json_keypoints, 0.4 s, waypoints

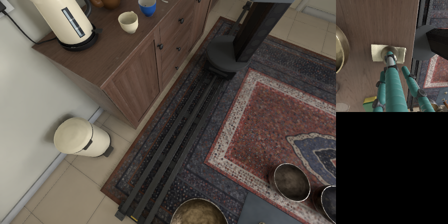R 345 -315 903, 0 0 -100, -97 -25 0, 50. Base. Camera 548 1077 1297, 1 -37 -93, -100 -5 0
{"arm": {"points": [344.5, -315.5, 1023.3, 378.5, -306.4, 903.4, 310.7, -323.6, 903.2]}, "base": [0.0, 0.0, 0.000]}

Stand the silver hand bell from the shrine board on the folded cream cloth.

{"arm": {"points": [344.1, -315.3, 1023.6, 358.9, -311.5, 903.6, 329.8, -318.6, 903.6]}, "base": [-0.2, -0.5, 0.001]}
